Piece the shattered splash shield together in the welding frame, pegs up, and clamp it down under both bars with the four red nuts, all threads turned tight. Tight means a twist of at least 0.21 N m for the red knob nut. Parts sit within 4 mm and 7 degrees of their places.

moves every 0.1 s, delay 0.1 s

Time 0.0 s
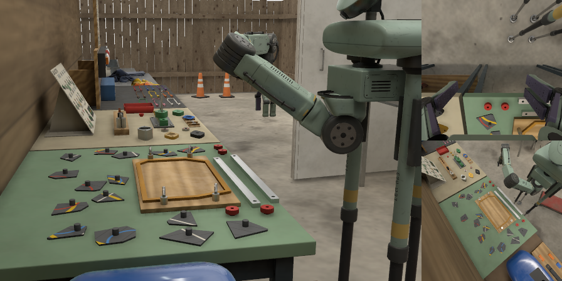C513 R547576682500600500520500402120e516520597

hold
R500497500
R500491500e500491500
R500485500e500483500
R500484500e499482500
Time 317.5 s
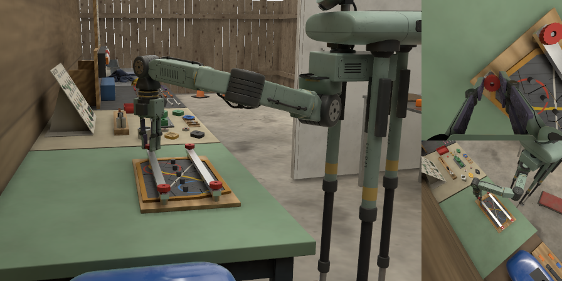C513 R451592631500600500581500441028e522541576

R500503502500556500500
R500503502500556500500
R500503502500556499500e497510500
R500503502500557500500
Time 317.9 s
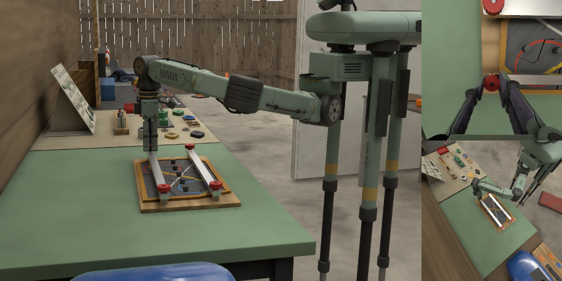C513 R451592631500600500511500401028e521545576

R500503502500556500500e498507500
R500503502500555500500
R501503502500556500500e498508500
R501503502500556500500
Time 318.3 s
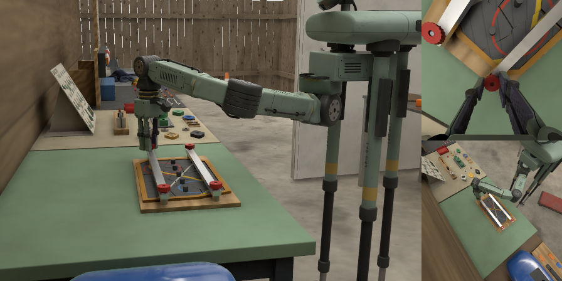C513 R452592631500600500432500427028e521548576

R501503501500556500500e499505500
R501503501500556500500e501496500
R501503501500557500500e503491499
R501503501500556500500
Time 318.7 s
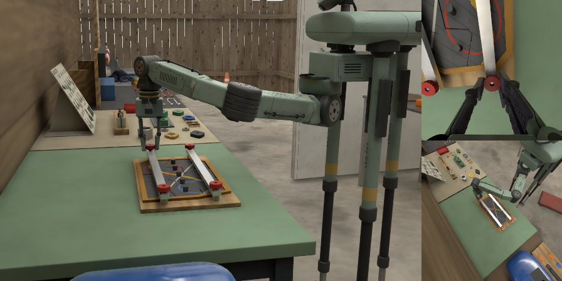C513 R452592631500600500400500502028e521549575

R501503501500556500500e499503500
R501503501500556500500
R501503500500555500500
R500503500500555500500e501495500
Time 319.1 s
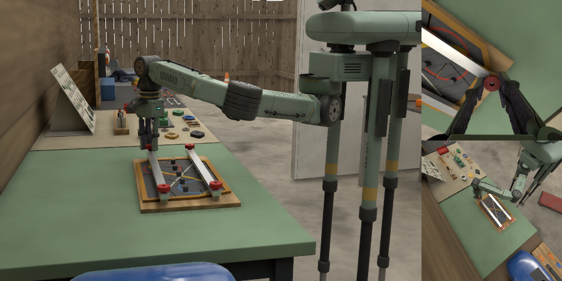C513 R452592631500600500435500576028e521549575

R500503500500556500500e502489500
R500503500500557500500
R500503500500552499500e499505500
R500503500500533500500
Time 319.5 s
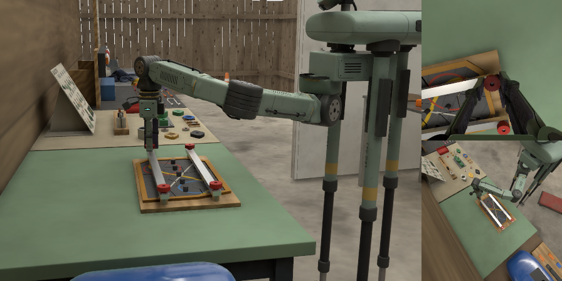C513 R452592631499600500513500599028e521549575

R500503501500512500500
hold
hold
R500503501500488500514
